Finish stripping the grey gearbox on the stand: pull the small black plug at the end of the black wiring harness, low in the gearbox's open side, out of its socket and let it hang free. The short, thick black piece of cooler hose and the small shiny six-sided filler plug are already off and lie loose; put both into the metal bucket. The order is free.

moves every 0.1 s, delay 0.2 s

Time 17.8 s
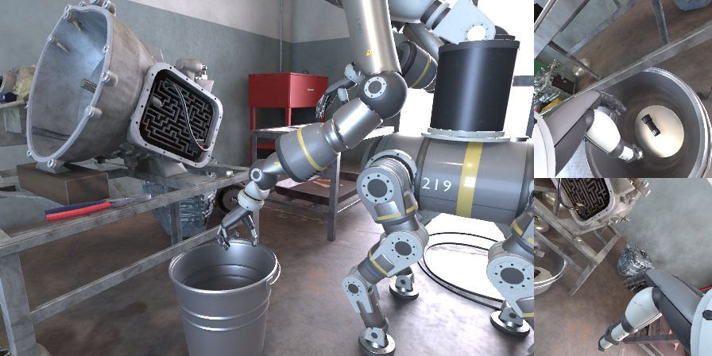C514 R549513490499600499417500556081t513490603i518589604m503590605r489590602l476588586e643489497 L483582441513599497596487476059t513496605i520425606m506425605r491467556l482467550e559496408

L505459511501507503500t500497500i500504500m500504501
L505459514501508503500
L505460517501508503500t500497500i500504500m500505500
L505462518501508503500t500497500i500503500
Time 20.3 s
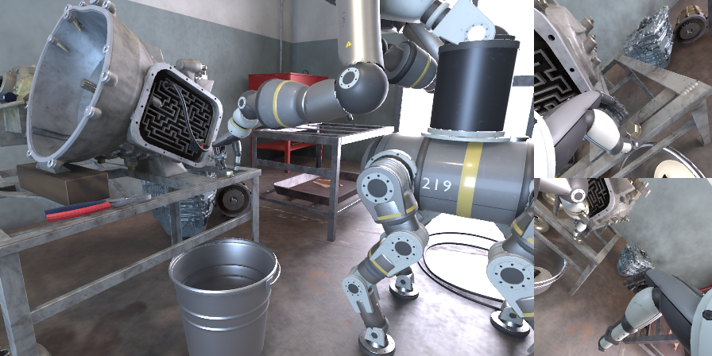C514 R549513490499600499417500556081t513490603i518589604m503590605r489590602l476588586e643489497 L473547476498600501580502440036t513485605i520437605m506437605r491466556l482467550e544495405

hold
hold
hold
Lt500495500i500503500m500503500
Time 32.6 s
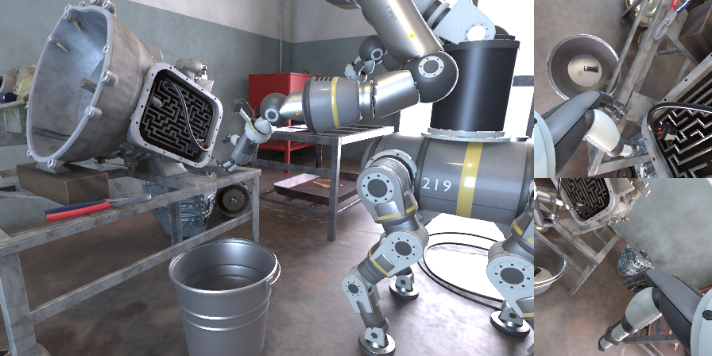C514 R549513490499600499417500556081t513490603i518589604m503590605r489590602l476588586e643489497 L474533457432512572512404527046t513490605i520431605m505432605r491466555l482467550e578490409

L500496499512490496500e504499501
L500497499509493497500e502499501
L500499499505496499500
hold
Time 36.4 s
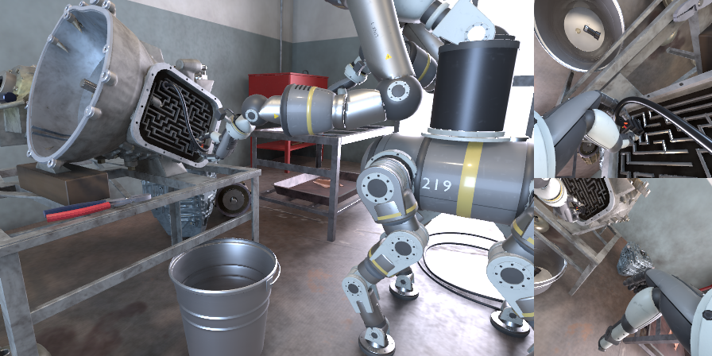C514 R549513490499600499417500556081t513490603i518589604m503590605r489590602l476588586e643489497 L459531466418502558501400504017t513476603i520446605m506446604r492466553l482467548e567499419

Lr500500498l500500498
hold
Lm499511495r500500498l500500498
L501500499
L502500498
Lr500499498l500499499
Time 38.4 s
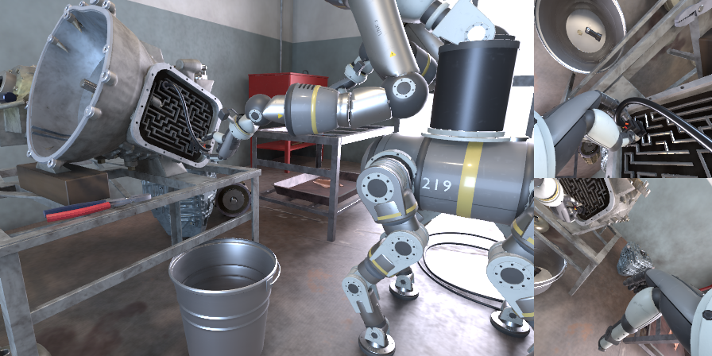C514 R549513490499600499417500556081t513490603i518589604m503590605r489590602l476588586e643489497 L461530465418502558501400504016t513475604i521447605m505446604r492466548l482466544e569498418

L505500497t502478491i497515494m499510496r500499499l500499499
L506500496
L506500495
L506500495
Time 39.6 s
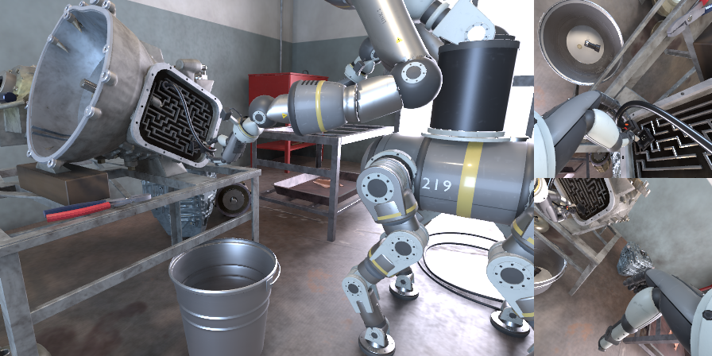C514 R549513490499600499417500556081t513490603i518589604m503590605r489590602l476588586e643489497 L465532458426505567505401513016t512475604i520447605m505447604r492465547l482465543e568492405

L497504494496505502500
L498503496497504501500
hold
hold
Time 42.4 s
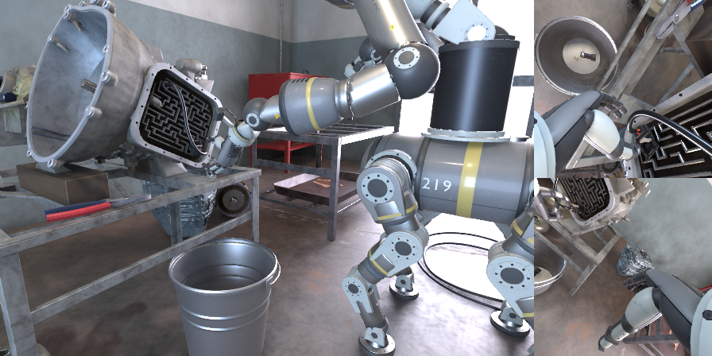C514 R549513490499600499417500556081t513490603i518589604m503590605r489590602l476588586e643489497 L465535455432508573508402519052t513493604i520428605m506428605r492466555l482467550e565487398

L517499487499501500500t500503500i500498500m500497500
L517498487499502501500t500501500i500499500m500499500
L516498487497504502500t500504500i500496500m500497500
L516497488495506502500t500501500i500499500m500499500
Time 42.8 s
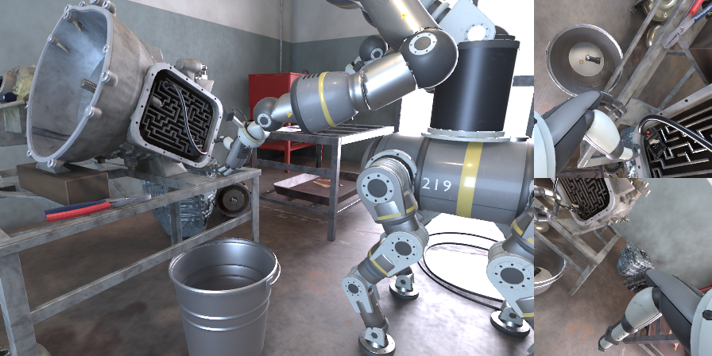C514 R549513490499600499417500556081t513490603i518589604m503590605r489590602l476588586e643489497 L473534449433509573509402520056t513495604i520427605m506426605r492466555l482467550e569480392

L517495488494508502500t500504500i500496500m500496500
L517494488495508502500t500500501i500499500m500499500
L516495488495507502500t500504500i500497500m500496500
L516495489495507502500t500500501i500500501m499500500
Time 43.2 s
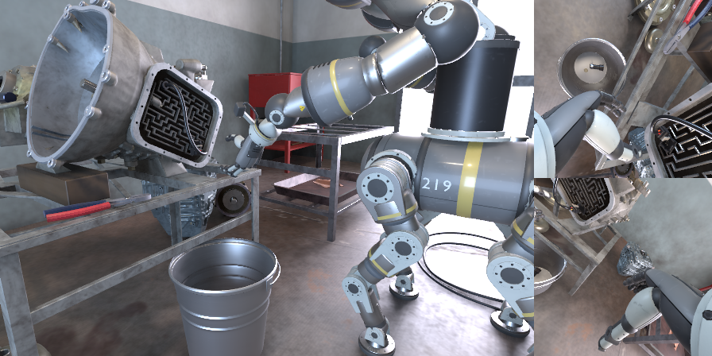C514 R549513490499600499417500556081t513490603i518589604m503590605r489590602l476588586e643489497 L480532444440513579514404526061t512497604i520424605m506424605r492466555l482467550e570469383

L513495491496506502500t500504500i500497500m500497500
L509496494497504501500t500506500i500494500m500494500
L505498497498502500500t500509499i500493500m500491500
Lt500509499i500491499m500490500
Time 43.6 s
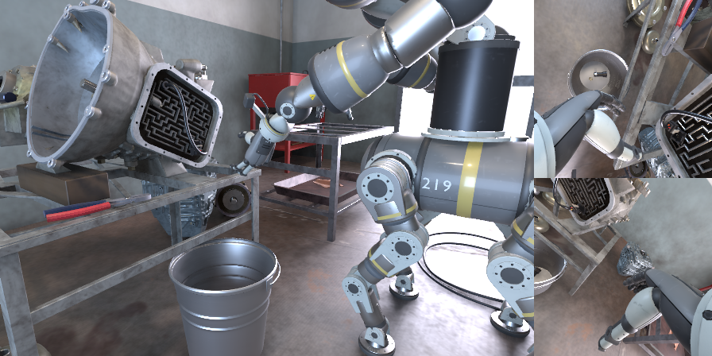C514 R549513490499600499417500556081t513490603i518589604m503590605r489590602l476588586e643489497 L486530440447517583519407531066t512500605i520422606m505421605r492466555l482467550e569460378

hold
hold
hold
hold
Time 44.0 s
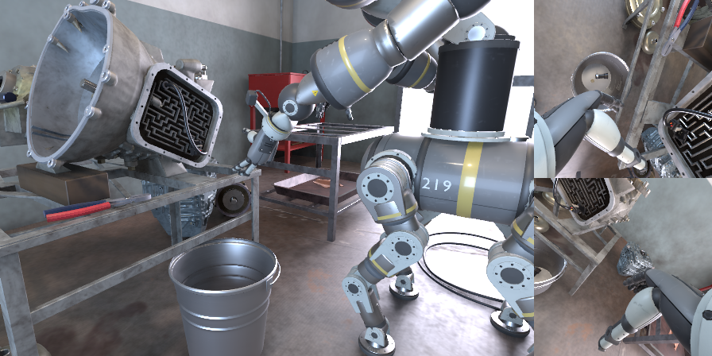C514 R549513490499600499417500556081t513490603i518589604m503590605r489590602l476588586e643489497 L487530440448518583520407532081t512510603i520412605m505411605r492466555l482467550e570460377

hold
hold
hold
hold
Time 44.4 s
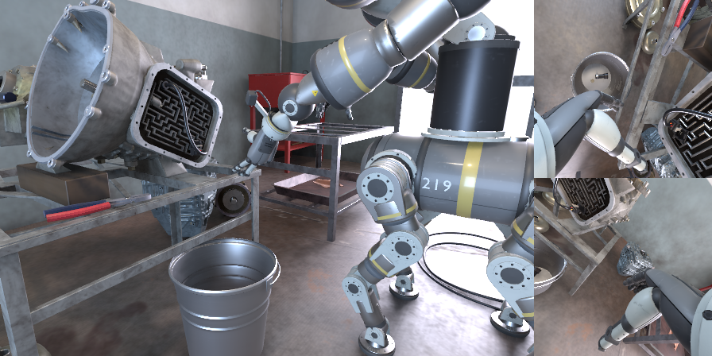C514 R549513490499600499417500556081t513490603i518589604m503590605r489590602l476588586e643489497 L487530440448518583519407532081t512510603i520411604m505410605r492466555l482467550e570460377

hold
hold
hold
hold
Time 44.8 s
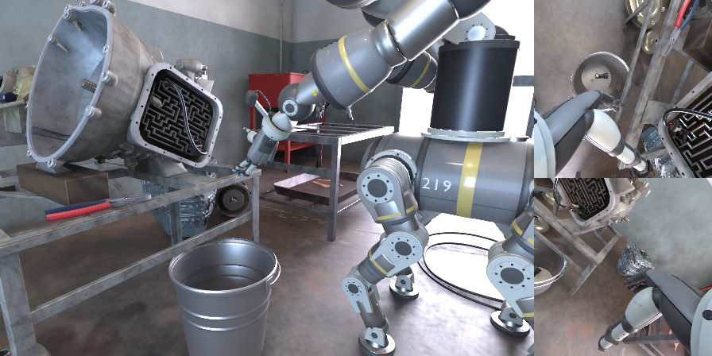C514 R549513490499600499417500556081t513490603i518589604m503590605r489590602l476588586e643489497 L487530440448518583519407532081t512510603i520411604m505410605r492466555l482467550e570460377

done
